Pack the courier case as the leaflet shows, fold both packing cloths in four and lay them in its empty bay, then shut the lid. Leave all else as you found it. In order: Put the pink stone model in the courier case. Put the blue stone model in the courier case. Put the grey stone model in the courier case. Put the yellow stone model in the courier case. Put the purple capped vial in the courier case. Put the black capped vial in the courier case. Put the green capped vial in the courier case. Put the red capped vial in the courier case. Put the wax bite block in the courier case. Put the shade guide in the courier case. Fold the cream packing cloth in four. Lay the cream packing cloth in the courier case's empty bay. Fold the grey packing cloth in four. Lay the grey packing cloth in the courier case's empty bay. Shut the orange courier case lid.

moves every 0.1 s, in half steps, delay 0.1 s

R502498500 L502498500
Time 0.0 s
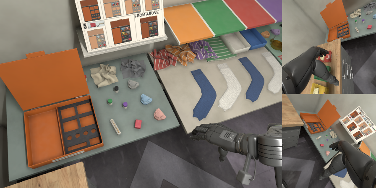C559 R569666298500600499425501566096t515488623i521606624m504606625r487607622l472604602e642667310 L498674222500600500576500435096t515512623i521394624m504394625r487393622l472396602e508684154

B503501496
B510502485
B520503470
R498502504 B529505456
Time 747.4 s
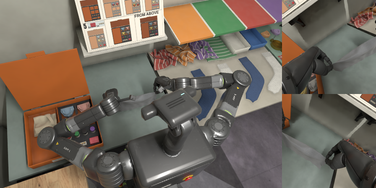C559 R537736396480598493459498591000t515539623i517553625m507545563r490543556l478542551e634699391 L485737378515598508528503404000t516462623i517447624m506455563r490457556l478458551e417721319

hold
hold
hold
hold
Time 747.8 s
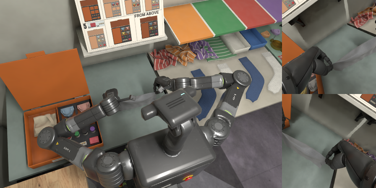C559 R537735396480598493459498591000t515539623i517553625m507545563r490543556l478542551e634699391 L485737378515598508528503404000t516462623i517447624m506455563r490457556l478458551e417721319

hold
hold
hold
hold
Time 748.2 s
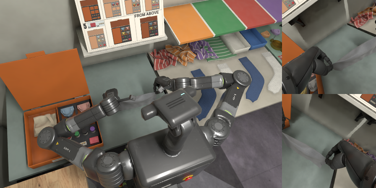C559 R537736396480598493459498591000t515539623i517553625m507545563r490543556l478542551e634699391 L485737378515598508528503404000t516462623i517447624m506455563r490457556l478458551e417721319

R500510502498500498500 L500510502496500500500
R498524504494500498500e500502500 L498524506492500497500
R498530506490500497500 L497530508490500497500
R497528508492500497500 L495528508492500497500
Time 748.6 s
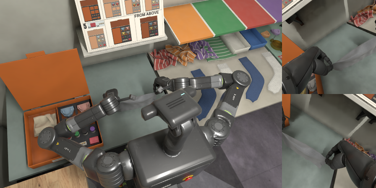C559 R537738396481598491459500591000t515539623i517553625m507545563r490543556l478542551e634699391 L485739378516599505528500404000t516462623i517447624m506455563r490457556l478458551e417722319

R493526514492500497500 L493526512492500495500
R491522519492500497500 L491522519492498495500
R490522523490500495500 L490520523492500497500
R490524525490500495500 L492522526492500497500
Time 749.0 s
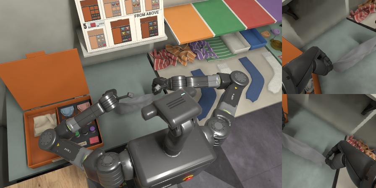C559 R536744399483597485459507591000t515539623i517553625m507545563r490543556l478542551e633701391 L483745381519598499528493404000t516462623i517447624m506455563r490457556l478458551e418724318

R492524526492500497500 L492522526490500497500
R490522525492500497500 L492520524490500497500
R490522525492500497500 L492518524492500497500
R490522523492500497500 L490518523492500495500
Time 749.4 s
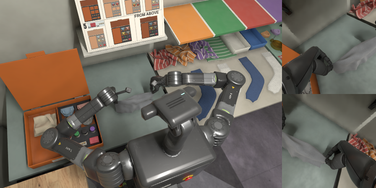C559 R534749405486597478459515590000t515539623i517553625m507545563r490543556l478542551e630703393 L482750387521597492528486405000t516462623i517447624m506455563r490457556l478458551e419725320

R490522523492500497500 L490522523492500495500
R490520523492500497500 L488524523492500497500
R490522523492500497500 L490524523492500497500
R490522523492500497500 L490522523492500497500
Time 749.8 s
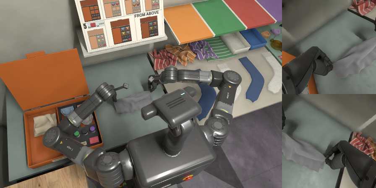C559 R532755410488595472459521589000t515539623i517553625m507545563r490543556l478542551e627705394 L480755392523596485527479406000t516462623i517447624m506455563r490457556l478458551e421727321

R492524526492500495500 L490522523492500497500
R490524525492500495500 L490524523492498497500
R490524525492500497500 L492524526492498497500
R492522524492500497500 L492522524492500497500
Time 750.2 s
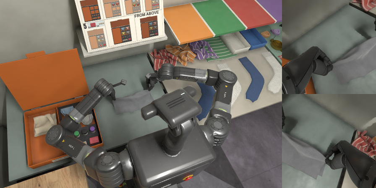C559 R530760416491594466460528587000t515539623i517553625m507545563r490543556l478542551e622707396 L477760397525594479527473408000t516462623i517447624m506455563r490457556l478458551e423728324

R495512514 L495512514
R498502504
L500498498
hold
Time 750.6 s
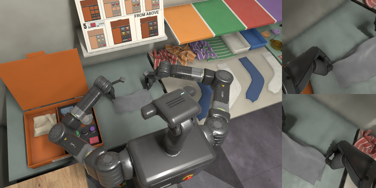C559 R529763419492592462460532586000t515539623i517553625m507545563r490543556l478542551e619708397 L477764401527593476527469409000t516462623i517447624m506455563r490457556l478458551e425728326

hold
R498504506498500500500 L497504508498500498500
R495510514496500500500 L495510516496500498500
R493512518496500498500 L493512518e505496512
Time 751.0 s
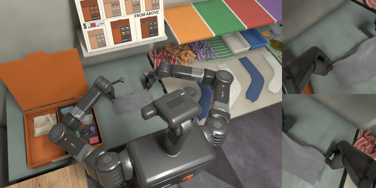C559 R529764420492592462460532586000t515539623i517553625m507545563r490543556l478542551e619708397 L476764401527593475526468409000t516462623i517447624m506455563r490457556l478458551e425729326

R493512518496500498500 L493512516496500500500
R493512516496500498500 L493512516496500498500
R495512518496500500500 L493512516496500498500
R495512516496502500500 L493512516496500500500
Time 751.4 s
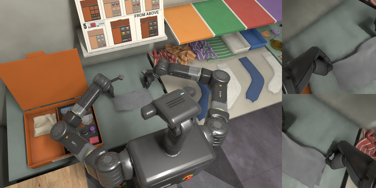C559 R527767424493591459461536585000t515539623i517553625m507545563r490543556l478542551e616709398 L475767405528592472526465410000t516462623i517447624m506455563r490457556l478458551e427728329

R495510514496500498500 L495512516496500500500
R497506508498500498500 L497508510
hold
hold
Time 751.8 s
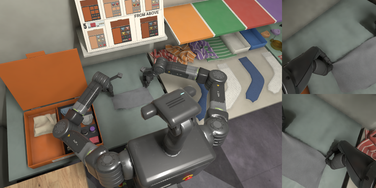C559 R526769427494590456461538584000t515539623i517553625m507545563r490543556l478542551e613710399 L474770408529591470526462411000t516462623i517447624m506455563r490457556l478458551e429728331

hold
R505496510502502500500 L505496508502500500500
R509494521504502500500 L511494521504500500500
R510494527506504500500 L514494527506500502500
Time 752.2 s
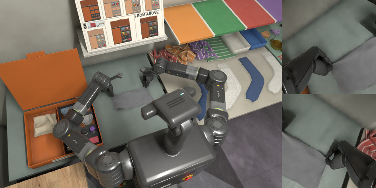C559 R527769427494590457462538584000t515539623i517553625m507545563r490543556l478542551e613710399 L474770409529591470526463411000t516462623i517447624m506455563r490457556l478458551e429728331

R512496525506504502500 L514494525506500502500
R512494525506504502500 L512494525506500502500
R512494525508504501500 L511494523506500502500
R512494527508504501500 L511494523506498502500
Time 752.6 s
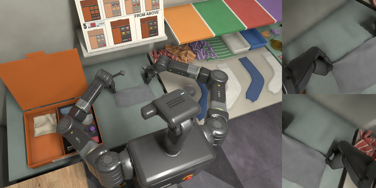C559 R529769433492591460464534587000t515539623i517553625m507545563r490543556l478542551e614710399 L477769415527593474526467409000t516462623i517447624m506455563r490457556l478458551e432728335

R512494525506504500500 L510494525506500502500
R510494525506502500500 L510494525508500503500
R509496523506502500500 L511494521
R505496512504502500500 L505496512504500500500
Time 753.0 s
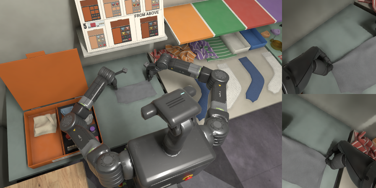C559 R531768439491593465466530589000t515539623i517553625m507545563r490543556l478542551e615709398 L479768421526594478527471408000t516462623i517447624m506455563r490457556l478458551e435727339

hold
L500498498
hold
R498496496 L500496496
R499486488504500502500 L499486488504500502500
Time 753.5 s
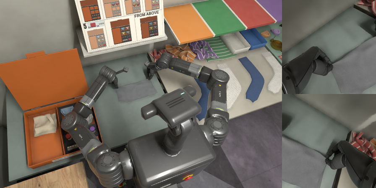C559 R532768441490594467466528590000t515539623i517553625m507545563r490543556l478542551e615709398 L480768423526594479527472408000t516462623i517447624m506455563r490457556l478458551e436727340

R497472480510498503500 L499474480510500503500
R498464476512498505500 L498466476512500503500
R498464476510498505500 L495464478512500505500
R497466478510498505500 L495466478510500505500
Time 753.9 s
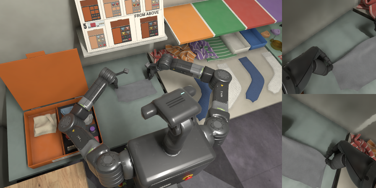C559 R531763438489595472465523591000t515539623i517553625m507545563r490543556l478542551e618708398 L479764420524596485527478406000t516462623i517447624m506455563r490457556l478458551e433727337

R497468478512498505500 L497468478510500503500
R496468476512498505500 L497466478510500503500e479488485
R496466476510496505500 L497466478510500503500
R495464480508496503500 L493466482510500503500
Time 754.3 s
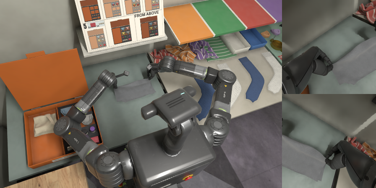C559 R531757434485597479463514592000t515539623i517553625m507545563r490543556l478542551e622706396 L479757416521597492528486405000t516462623i517447624m506455563r490457556l478458551e429726333

R495466486506496502500 L493468484508500503500
R493466487506498502500 L493466485506500502500
R493466487506498502500 L495466486504500502500
R493466485506496502500 L495466486504500502500
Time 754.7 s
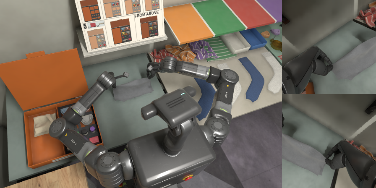C559 R530750431484597484461508592000t515539623i517553625m507545563r490543556l478542551e624704396 L477750413519598498528493404000t516462623i517447624m506455563r490457556l478458551e426724331

R493466487506496502500e500482502 L495464486506500502500
R493466485506496502500 L493464487506500502500
R495466486506496502500 L493466489506500502500
R495466486506498502500 L493466487506500502500
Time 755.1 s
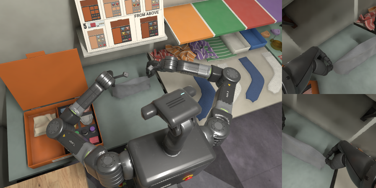C559 R528743429482598488458504591000t515539623i517553625m507545563r490543556l478542551e624701396 L476743410517598502528497404000t516462623i517447624m506455563r490457556l478458551e423721329

R495466486506498502500 L495464488506500502500
R495466486506496502500 L495464486506500500500
R495468488 L493466485506500500500
R497480492502498500500 L495478490
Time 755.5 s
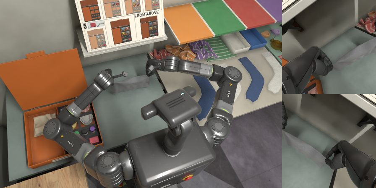C559 R527736426481598492456499590000t515539623i517553625m507545563r490543556l478542551e625698396 L475736408516599506529502404000t516462623i517447624m506455563r490457556l478458551e422719328

hold
hold
hold
hold
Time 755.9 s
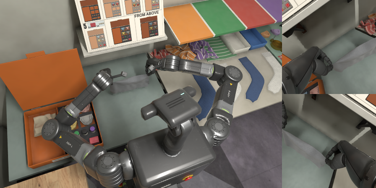C559 R527734425481598493455498589000t515539623i517553625m507545563r490543556l478542551e625697396 L474734407516598508529503404000t516462623i517447624m506455563r490457556l478458551e421718328

hold
L502498498
hold
hold
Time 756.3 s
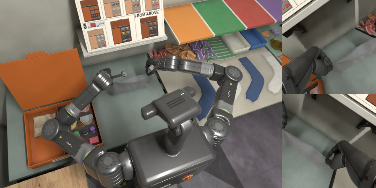C559 R527734425481598493455498589000t515539623i517553625m507545563r490543556l478542551e625697396 L474734407516598508528503404000t516462623i517447624m506455563r490457556l478458551e421718328

hold
hold
hold
hold
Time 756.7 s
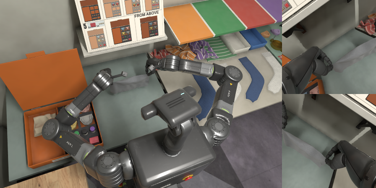C559 R527734426481598492455498589000t515539623i517553625m507545563r490543556l478542551e625697396 L474734407516598508529503404000t516462623i517447624m506455563r490457556l478458551e421718328

hold
hold
hold
hold
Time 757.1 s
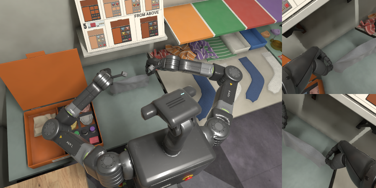C559 R527734426481598492455498589000t515539623i517553625m507545563r490543556l478542551e625697396 L474734407516598508529503404000t516462623i517447624m506455563r490457556l478458551e421718328

hold
hold
hold
hold
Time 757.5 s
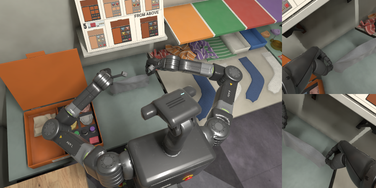C559 R527734426481598492455498589000t515539623i517553625m507545563r490543556l478542551e625697396 L474734407516598508529503404000t516462623i517447624m506455563r490457556l478458551e421718328

hold
hold
hold
hold
R503512492502498500500 L505512490502500502500
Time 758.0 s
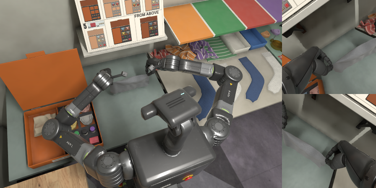C559 R527734426481598492455498589000t515539623i517553625m507545563r490543556l478542551e625697396 L474734407516598508529503404000t516462623i517447624m506455563r490457556l478458551e421718328

R505526486502496500500 L507528484504500502500
R505534482500496500500 L507536482506500502500
R505532480500496500500 L503532484e491514477
R505528478 L503530480504500500500
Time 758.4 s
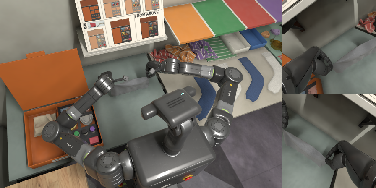C559 R527739423481598493453498588000t515539623i517553625m507545563r490543556l478542551e626700395 L475739405514598510528506404000t516462623i517447624m506455563r490457556l478458551e420721325

R508526476 L506526474
R510524475 L508524472502500500500
R510524475 L510524473502500502500
R510524475 L510526473
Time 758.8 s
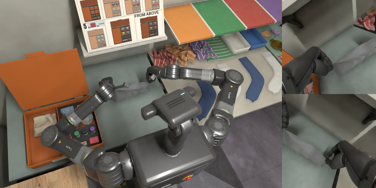C559 R529745419481598493452497588000t515539623i517553625m507545563r490543556l478542551e629702394 L476745401514598512528508404000t516462623i517447624m506455563r490457556l478458551e419724321

R508524474 L508526472502500500500
R508522476 L508522474504500500500
R510524475 L510524475
R510522475 L510524475
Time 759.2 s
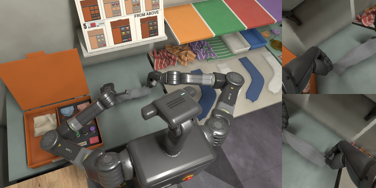C559 R531751414481598493452497588000t515539623i517553625m507545563r490543556l478542551e631705392 L478751395513598514528510405000t516462623i517447624m506455563r490457556l478458551e418727316

R510522475 L510524475
R508522474 L508522474502500500500
R508524474 L508522474
R510524475 L508524474
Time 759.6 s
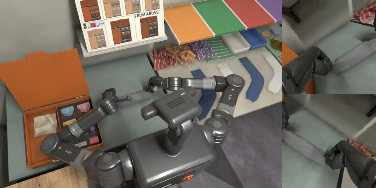C559 R533756409481598493453497588000t515539623i517553625m507545563r490543556l478542551e633708390 L480756390513598515528511405000t516462623i517447624m506455563r490457556l478458551e418730313

R512524475 L510524475
R512524473 L510524475502500502500
R508522474 L508522474e497508486
R505512484 L505514482
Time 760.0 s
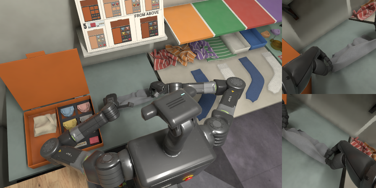C559 R535761404481598493453497588000t515539623i517553625m507545563r490543556l478542551e635711388 L482762385513598516528512405000t516462623i517447624m506455563r490457556l478458551e419734309

hold
R500498500
hold
hold
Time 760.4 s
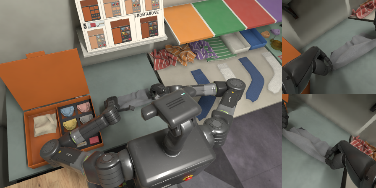C559 R535763402481598493453497588000t515539623i517553625m507545563r490543556l478542551e635712388 L483763383512598516528512405000t516462623i517447624m506455563r490457556l478458551e418734308

hold
R503504490 L503506492
R505510484 L505512484
R505514480 L507514480
R505514480 L507512482
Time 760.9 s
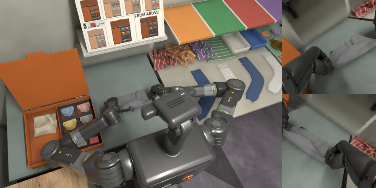C559 R536764401481598493453498588000t515539623i517553625m507545563r490543556l478542551e636713387 L483765382512598516528512405000t516462623i517447624m506455563r490457556l478458551e418735307

R505514482 L505514484
R507514482 L505514482
R507514482 L505514480
R505514482 L505512482
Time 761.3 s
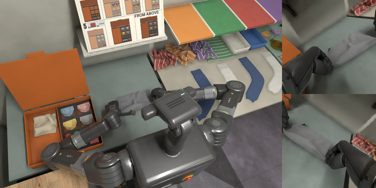C559 R537768397481598493453497588000t515539623i517553625m507545563r490543556l478542551e637714386 L485768379512598516528512405000t516462623i517447624m506455563r490457556l478458551e419737304

R503508488 L503508488
hold
hold
hold
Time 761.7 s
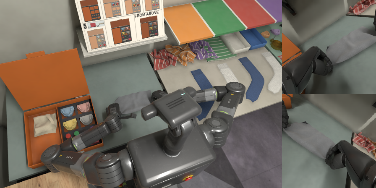C559 R538770395481598493453497588000t515539623i517553625m507545563r490543556l478542551e637716385 L485770376512598516528512405000t516462623i517447624m506455563r490457556l478458551e419738302

hold
hold
L498500502
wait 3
Le494486506
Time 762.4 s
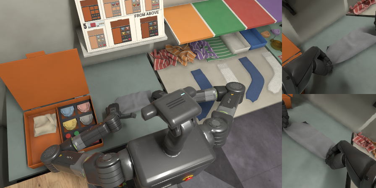C559 R538770395481598493453497588000t515539623i517553625m507545563r490543556l478542551e637716385 L485770376512598516528512405000t516462623i517447624m506455563r490457556l478458551e419738302

Le485466517
L500498500e480454523
Le482452525
Le484452527
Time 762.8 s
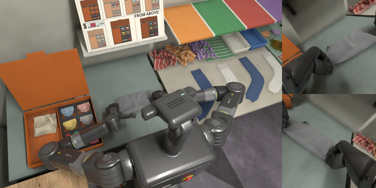C559 R538770395481598493452497588000t515539623i517553625m507545563r490543556l478542551e637716385 L485770376512598516528512405000t516462623i517447624m506455563r490457556l478458551e416732305

Le486452527
Le488450527
Le490450525
hold
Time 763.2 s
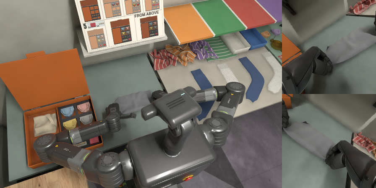C559 R538770395481598493452497588000t515539623i517553625m507545563r490543556l478542551e637716385 L485770376512598516528512405000t516462623i517447624m506455563r490457556l478458551e413722311

hold
L500498498
hold
hold
R503498492498494500500 L503498492498504500500e498492502
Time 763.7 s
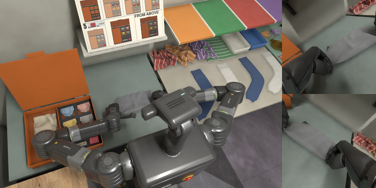C559 R538770395481598493452497588000t515539623i517553625m507545563r490543556l478542551e637716385 L485770376512598516528512405000t516462623i517447624m506455563r490457556l478458551e413718313

R507496484498488500500 L507496484498508502500e496490500
R507496480498486500500 L507494480498510502500e496492496
R507496480498488500500 L507496478498510502500e495494492
R505496480498488500500 L505496480498508502500
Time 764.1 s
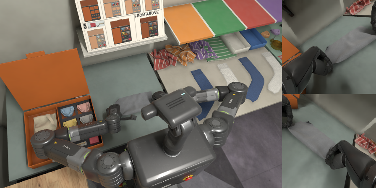C559 R539770391482598490446499584000t515539623i517553625m507545563r490543556l478542551e639714384 L486770373512598514523511403000t516462623i517447624m506455563r490457556l478458551e412716313

R505494480498486500500 L507494480498508502500
R507496480498486500500 L507496480498510502500
R507494480498486500500 L505496482498510502500
R507496480498488500500 L505496480498510502500
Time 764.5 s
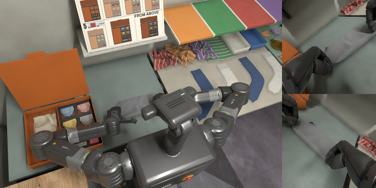C559 R541769387483598487438500578000t515539623i517553625m507545563r490543556l478542551e642712382 L488769369511599512516510402000t516462623i517447624m506455563r490457556l478458551e411716311

R507496482498488500500 L507496482498508500500
R505498488 L505498488498504500500
hold
hold
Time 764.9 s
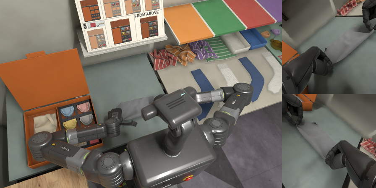C559 R542768384484598485433501574000t515539623i517553625m507545563r490543556l478542551e644711381 L489769366511599510512508401000t516462623i517447624m506455563r490457556l478458551e411715310

hold
hold
hold
R500500500
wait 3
R500502498 L500502498
R500504496 L500504496
R500506496 L502506494
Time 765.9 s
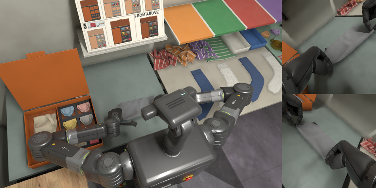C559 R542769385484598484433501574000t515539623i517553625m507545563r490543556l478542551e644711381 L489769366511599510512508401000t516462623i517447624m506455563r490457556l478458551e411715310

R502506496 L502506496
R502504498 L500504498
hold
hold
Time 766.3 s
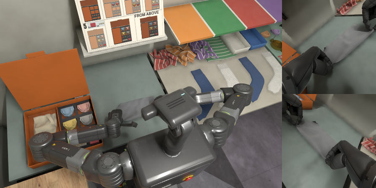C559 R542770384484598484433501574000t515539623i517553625m507545563r490543556l478542551e644712381 L489770366511599510512508401000t516462623i517447624m506455563r490457556l478458551e411716310

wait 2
Rt501506498i500494497m500500501r500500501 Lt500494498i501505498m500500501r500500501
Rt501495500i499506500m499499505r500499504l501499503 Lt500505500i500494500m500500504r500500503l500500502
Rt500482501i498519501m499498508r500498509l501498507 Lt499516501i498481501m500501509r500502507l501503505
Rt500478501i498522501m499499510r500499506l500498505 Lt499521501i498477501m500501507r500503508l501503507
Ri499518501 Lr500502506l501502506
